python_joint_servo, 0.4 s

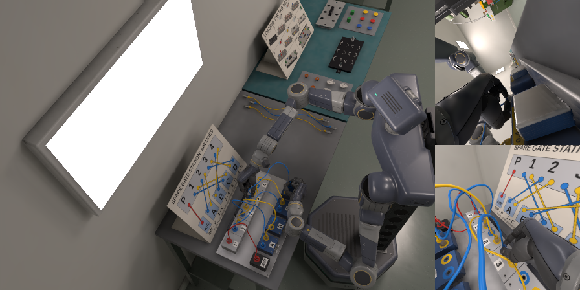R joints 14 79 -88 77 69 -42 64, 549 134 83, -18 55 -81, 96 28 -3, 0, tips 15 35 125, 16 56 126, 7 45 65, -10 42 58, -21 41 53. L joints 82 43 -101 105 -56 65 17, 382 46 78, 59 -78 -19, 79 61 -7, 0, tips 15 -36 106, 19 -55 108, 6 -45 63, -10 -43 56, -22 -42 50. Torso joints 545. Base. Camera 416 885 1633, 16 -53 -83, -98 -14 -11
right.servo_j([0.237, 1.370, -1.532, 1.337, 1.205, -0.734, 1.111])
right.gripper.move(0.000)
right.move_thumb(0.015, 0.035, 0.125)
right.move_index(0.016, 0.056, 0.126)
right.move_middle(0.007, 0.045, 0.065)
right.move_ring(-0.010, 0.042, 0.058)
right.move_little(-0.021, 0.041, 0.053)
left.servo_j([1.431, 0.755, -1.759, 1.836, -0.985, 1.129, 0.304])
left.gripper.move(0.000)
left.move_thumb(0.015, -0.036, 0.106)
left.move_index(0.019, -0.055, 0.108)
left.move_middle(0.006, -0.045, 0.063)
left.move_ring(-0.010, -0.043, 0.056)
left.move_little(-0.022, -0.042, 0.050)
torso.move(0.545)
base.move(0.000, 0.000, 0.000)

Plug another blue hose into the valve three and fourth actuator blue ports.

right.servo_j([0.234, 1.355, -1.539, 1.325, 1.199, -0.727, 1.101])
right.move_thumb(0.016, 0.052, 0.120)
right.move_index(0.019, 0.040, 0.120)
right.move_middle(0.007, 0.045, 0.063)
right.move_ring(-0.011, 0.043, 0.056)
right.move_little(-0.021, 0.042, 0.051)
left.servo_j([1.429, 0.752, -1.759, 1.822, -0.989, 1.135, 0.296])
left.move_thumb(0.019, -0.049, 0.099)
left.move_index(0.021, -0.042, 0.100)
left.move_ring(-0.011, -0.042, 0.056)
torso.move(0.544)
